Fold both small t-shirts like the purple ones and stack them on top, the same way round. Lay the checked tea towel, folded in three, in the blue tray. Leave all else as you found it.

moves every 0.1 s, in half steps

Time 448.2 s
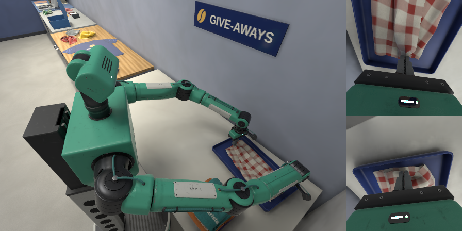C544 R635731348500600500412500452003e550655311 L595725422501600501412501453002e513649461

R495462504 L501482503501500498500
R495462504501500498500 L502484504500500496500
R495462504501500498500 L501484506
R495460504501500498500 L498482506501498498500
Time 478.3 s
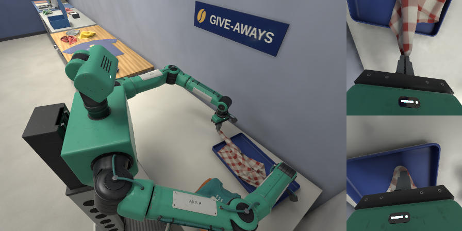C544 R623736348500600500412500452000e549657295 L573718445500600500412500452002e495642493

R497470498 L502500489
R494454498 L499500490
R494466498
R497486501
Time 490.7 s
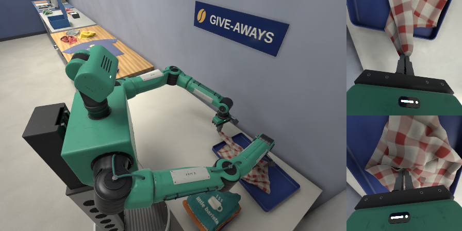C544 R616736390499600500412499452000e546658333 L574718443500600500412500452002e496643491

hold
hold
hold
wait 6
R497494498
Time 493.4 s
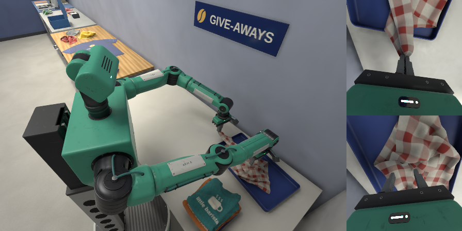C544 R619731392497600498412496452053e542654348 L574718443500600500412500452002e496643491

hold
hold
R492494495
Re505502489 L498496499
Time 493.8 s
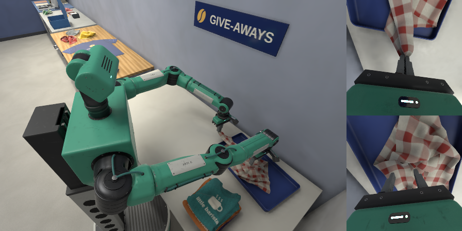C544 R619731392497600498412496452053e541654348 L574718443500600500412500452002e496643491

Re512508474
R492496490e514516471 Le505506496
Re511518479 Le505508496
Re508520484 Le504516498
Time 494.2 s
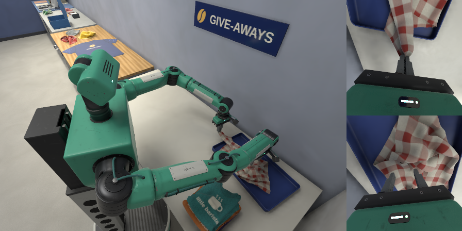C544 R619731392497600498412497452053e545656340 L574718443500600500412500452002e496644492

Re506522490 Le503522499
Re507522493 L498496499e503524499
Re505522496 Le504524498
Re504524498 Le504524498
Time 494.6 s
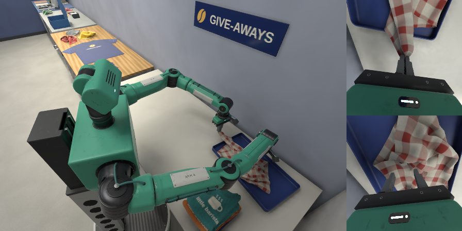C544 R619731392497600498412497452053e548661335 L574718443500600500412500452002e496648493

Re503522499 Le504524498
Re502522504 Le504524498
Re501520506 Le503522495
Re500518507 Le503520495
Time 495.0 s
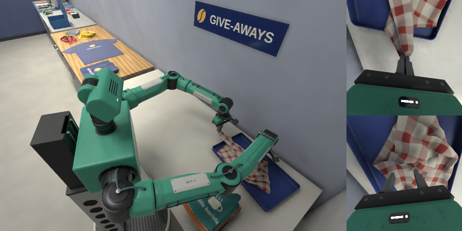C544 R619731392497600498412497452053e549665332 L574718443500600500412500452002e495653493

R497498498e496516510 L498500499e505514496
Re497510512 Le505512496
hold
hold
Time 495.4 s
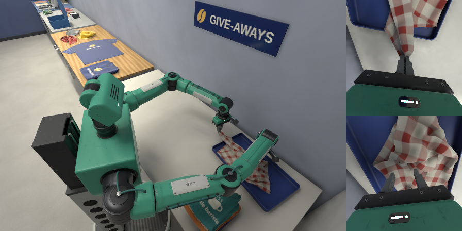C544 R619731392497600498412496452053e549667332 L574718443500600500412500452002e495655493

hold
hold
R498502499
R502504501
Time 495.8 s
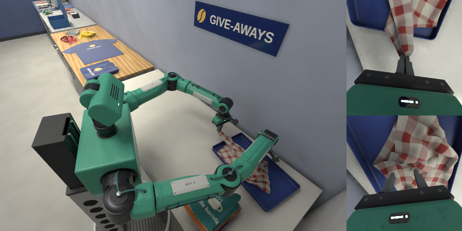C544 R619731392497600498412496452053e549667332 L574718443500600500412500452002e495655493

R507504504
R508506505
R507506504
R504506500
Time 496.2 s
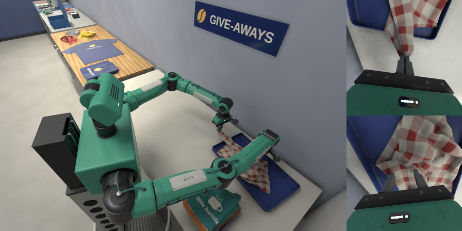C544 R622732394497600498412496452053e546667341 L574718443500600500412500452002e495655493

R498506499
R492508497
R492510495
R493510493
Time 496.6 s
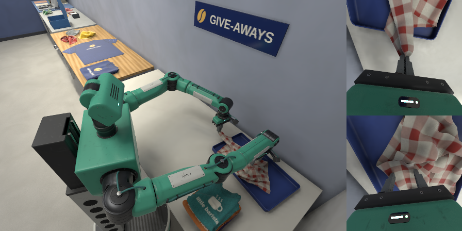C544 R622735394497600498412496452053e544668346 L574718443500600500412500452002e495655493

R492508495
R492508495500500500497
R493506496
R490504496
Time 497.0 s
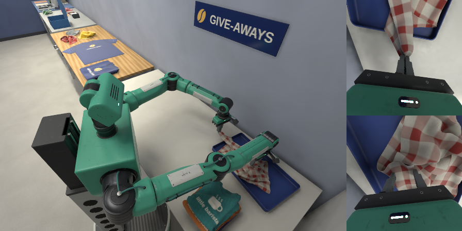C544 R622736394497600498412497452050e543669349 L574718443500600500412500452002e495655493

hold
hold
L499498497
R490504494
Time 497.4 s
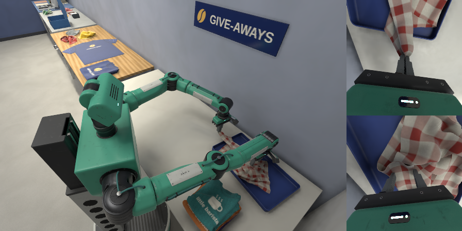C544 R622736394497600498412497452050e542669350 L574718443500600500412500452002e495655493

R490504494502500501505
hold
R491504492499500502497
hold
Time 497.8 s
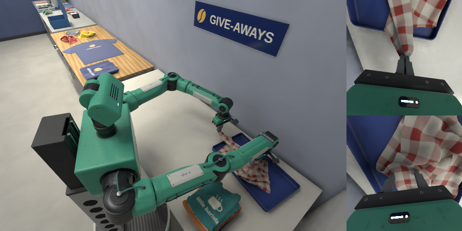C544 R622736394497600499412497452052e543669349 L574718443500600500412500452002e495655493

hold
hold
R490504494499500502496
Re499506494
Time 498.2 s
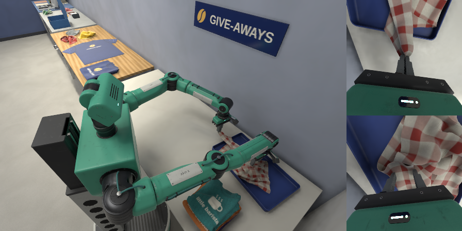C544 R623736394498600498412497452047e542669351 L574718443500600500412500452002e495655493

R488504492499500502496e502506489
Re498506496
R488504492501500503496
hold
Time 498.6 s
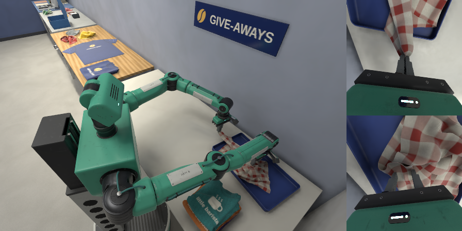C544 R623736394497600499412497452040e542669350 L574718443500600500412500452002e495655493

R490504494500500500496
hold
R488504492499500502496
hold
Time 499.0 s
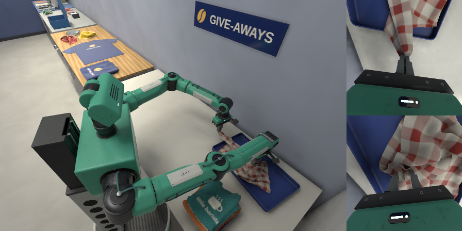C544 R622736394497600498412497452032e543669349 L574718443500600500412500452002e495655493

R490504494499500502496
Re498504499
R490504494500500500496e503506495
Re501508498
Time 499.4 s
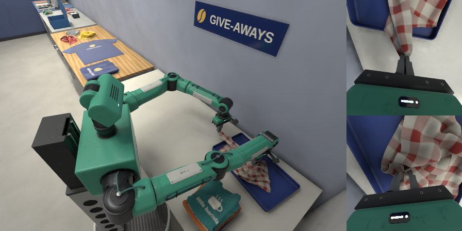C544 R623736394498600498412497452024e543669349 L574718443500600500412500452002e495655493

R490504494502500501496
hold
R490504494499500502496
hold
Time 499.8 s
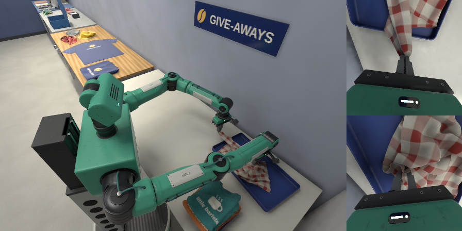C544 R622736394497600499413497452017e543669350 L574718443500600500412500452002e495655493

R492504495500500500496
hold
R491504492500500500496
hold
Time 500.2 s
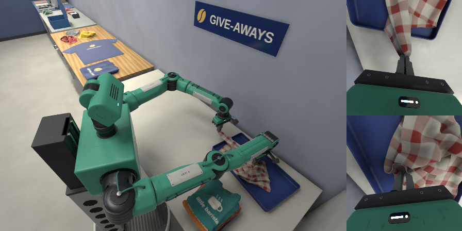C544 R622736394497600498413497452010e543669350 L574718443500600500412500452002e495655493

R493504493500502500497
hold
R492504495500500500497
hold
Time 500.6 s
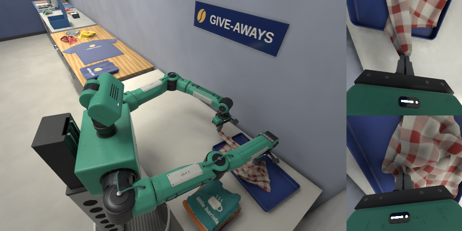C544 R622737394497600498412496452003e543669350 L574718443500600500412500452002e495655493

hold
hold
hold
R492504495500500500506
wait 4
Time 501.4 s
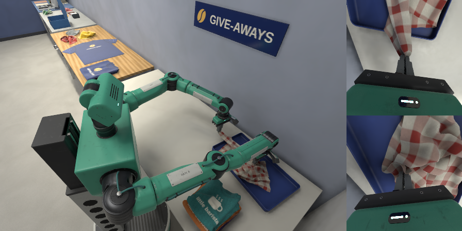C544 R622737394497600498412496452003e542669350 L574718443500600500412500452002e495655493

R493498493e509506475
R491492492501500498500e524504451 L501496498
R489484491 L501492498
R489474491503500499500 L501488498
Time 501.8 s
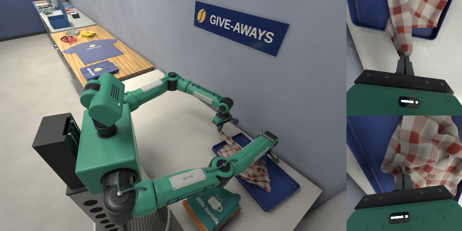C544 R622735394498600498412497452003e546669341 L575717443500600500412500452002e495654493

R488468490504500498500 L498490499
R488466490 L500488500
R489470488501500498500 L503488499
R490468489501500498500 L503488499
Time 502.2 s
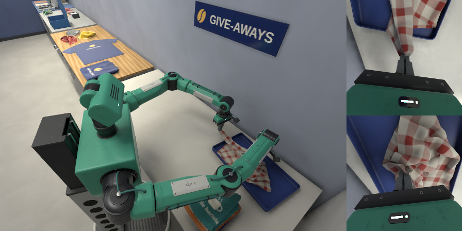C544 R620729392499600500412499452003e550667330 L575715443500600500412500452002e496654493

R491466487501500498500 L504488498503500499500
R491464485502500497500 L505486496
R494462480 L509484494502500497500
R497460475502500497500 L510482492
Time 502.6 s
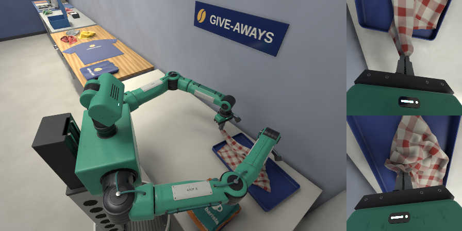C544 R619722389502600501412502452003e552663322 L577713443501600501412502452002e497652492

R498460473502500497500 L514480490502500497500
R499460471502500497500 L516478486502500497500
R501458469 L517476485503500495500
R502456468502500497500 L516476486
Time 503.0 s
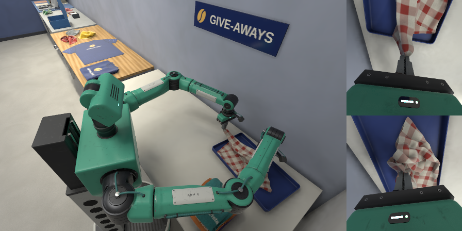C544 R619713383504600502412504452003e553659313 L580709440504600503412505453002e499650489

R503454466 L514476485500498496500
R503456466502500497500 L511476486500500496500
R502458471 L510474488502500497500
R501460472501500498500 L510472488502500497500
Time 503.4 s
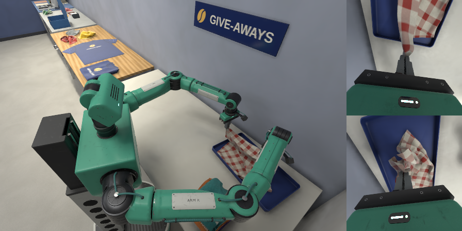C544 R620704376506600504413507452003e553655305 L583704438506600503412507452002e501648486

R503462473501500498500 L509468487
R506460473 L508466488501500498500
R507460474501500498500 L509466487502500497500
R506462475502500497500 L509466487e510480480
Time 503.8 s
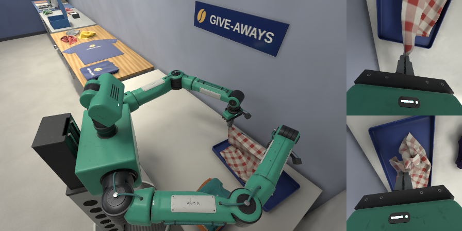C544 R622696371508600504413509452003e553651301 L586697435508600505413510453002e503645483

R505468482 L506470490
R503476488 L503476492501500498500
R502488494 L500486496
hold
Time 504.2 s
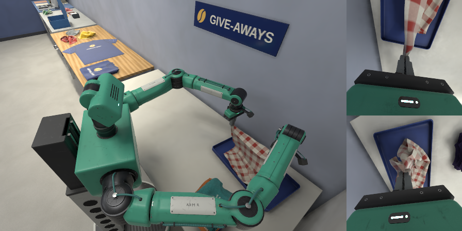C544 R623691368509600505413510452003e553649299 L587692433509599505413511453002e504642481

hold
R497498498
hold
hold
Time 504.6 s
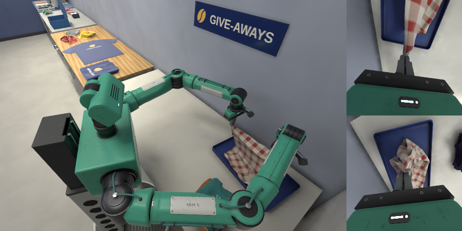C544 R623691367509600505413510452003e553649299 L587692433509599505413511453002e504642481

hold
hold
hold
hold
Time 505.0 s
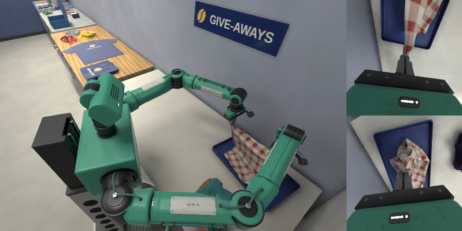C544 R623691367509600505413510452003e553649299 L587692433509599505413511453002e504642481

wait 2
R497492501 L497494501
R497482501e500488507 L497484501e503488495
R497472501e500476507 L497470501e503474495
R497462498e500466507 L496460500e503466495
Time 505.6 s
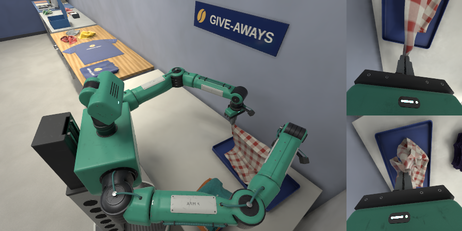C544 R623688368509599505413510452003e553646299 L587689433509599505413511453002e504638481

R497454498e500462507 L496454500e504464493
R498446499e501458510 L497450501e504460493
R497450501e501458510 L498452499e504460493
R497452501e501456510 L498452499e504458493
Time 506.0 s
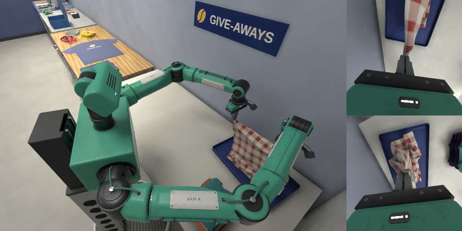C544 R623678368509600505413510452003e553637299 L587679433509599505413511453002e503629481

R497454501e500458507 L497454501e504460493
R497454501e500458507 L497456501e503460495
R496452500e500458507 L497454501e503460495
R497452498e500458507 L497452501e504458493
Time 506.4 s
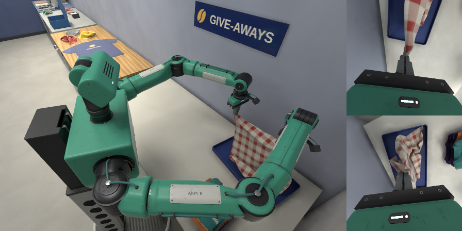C544 R623668368509600505413510452003e553627299 L587669433509599505413511453002e503620481

R498456499e502462508 L497456501e504462493
R498458499e501460510 L497458501e504462493
R497460501e501464510 L497460501e504466493
R497462501e502468508 L496462500e504468493
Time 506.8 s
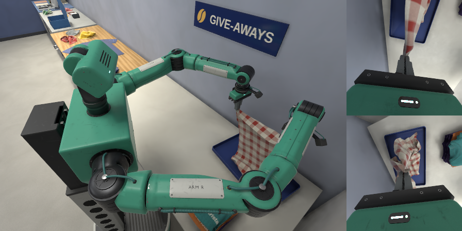C544 R623659368509600505413510452003e553618299 L587660433509599505413511453002e503611481

R497460501e502464508 L496460500e506466494
R496454500e502458508 L497454501e504460493
R497454498e500458507 L497454501e504460493
R497458498e502462508 L497458498e504462493
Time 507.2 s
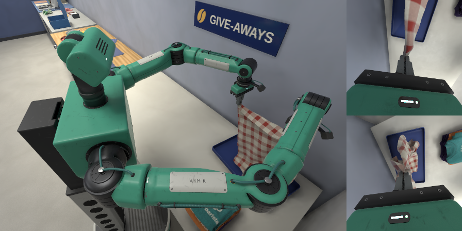C544 R623650368509600505413510452003e553609299 L587651433509599505413511453002e503602481

R498458499e501462510 L497460498e504462493
R497458501e501462510 L497460501e504464493
R497466501e502468508 L497466501e505470496
R497476501e502476508 L497476501e503476495
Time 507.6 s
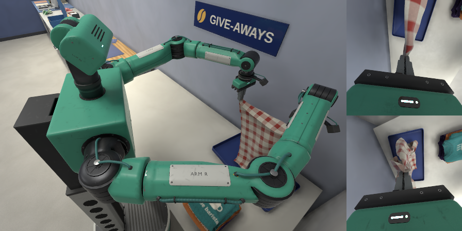C544 R623642368509599505413510452003e553601299 L587643433509599505413511453002e503593481

hold
hold
hold
hold
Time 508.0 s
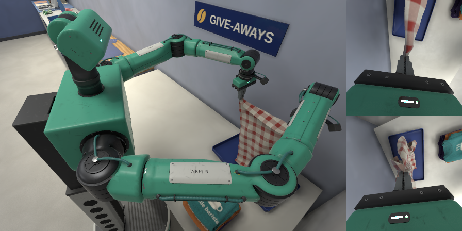C544 R623642368509600505413510452003e553599299 L587642433509599505413511453002e503592481

hold
hold
hold
hold
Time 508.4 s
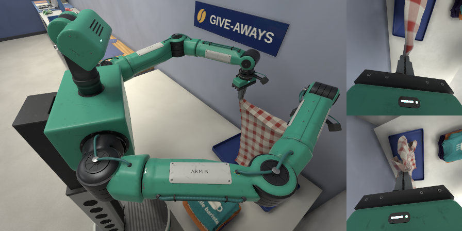C544 R623641368509599505413510452003e553599299 L587642433509599505413511453002e503592481

hold
hold
hold
hold
hold
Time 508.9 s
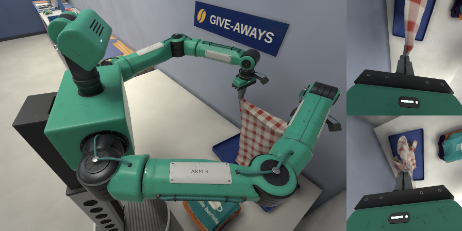C544 R623641368509600505413510452003e553599299 L587642433509599505413511453002e503592481

hold
hold
hold
R496496500 L497496501
R496486500501502498500 L497486501501500498500
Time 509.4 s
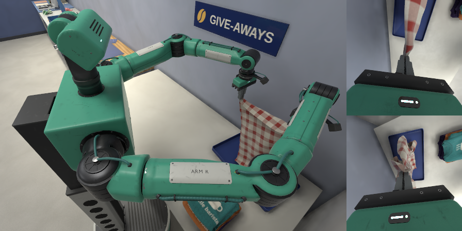C544 R623641368509600505413510452003e553599299 L587642433509599505413511453002e503592481

R494476501500504496500 L498476503502502497500
R493462503502506494500 L499464509502506497500
R492452505503506495500 L502456515503506495500
R490450508503506495500 L504452519503506495500
